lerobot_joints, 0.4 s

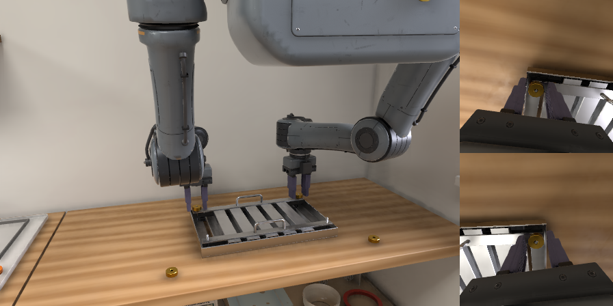R joints 16 -8 -21 72 69 -88 123, 473 -140 52, 0 0 -100, 19 -98 0, 38. L joints 13 0 3 78 -70 -91 -114, 460 190 51, 0 0 -100, -1 -100 0, 37. Torso joints 728. Base. Camera -473 260 458, 95 -18 -26, -19 -98 -3
{"right_j1.pos": 15.5, "right_j2.pos": -7.7, "right_j3.pos": -20.8, "right_j4.pos": 72.3, "right_j5.pos": 68.8, "right_j6.pos": -88.4, "right_j7.pos": 122.5, "right_grip.pos": 40, "left_j1.pos": 12.9, "left_j2.pos": -0.3, "left_j3.pos": 3.3, "left_j4.pos": 77.6, "left_j5.pos": -69.9, "left_j6.pos": -91.2, "left_j7.pos": -113.7, "left_grip.pos": 39, "t1.pos": 728.0, "forward.pos": 0.0, "left.pos": 0.0, "turn_left.pos": 0.0}

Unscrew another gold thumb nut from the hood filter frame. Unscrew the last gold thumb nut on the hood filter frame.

{"right_j1.pos": 15.5, "right_j2.pos": -7.6, "right_j3.pos": -20.8, "right_j4.pos": 72.4, "right_j5.pos": 68.6, "right_j6.pos": -88.5, "right_j7.pos": 123.1, "right_grip.pos": 16, "left_j1.pos": 12.9, "left_j2.pos": -0.3, "left_j3.pos": 3.3, "left_j4.pos": 77.5, "left_j5.pos": -69.9, "left_j6.pos": -91.2, "left_j7.pos": -114.2, "left_grip.pos": 16, "t1.pos": 727.9, "forward.pos": 0.1, "left.pos": 0.2, "turn_left.pos": 0.0}
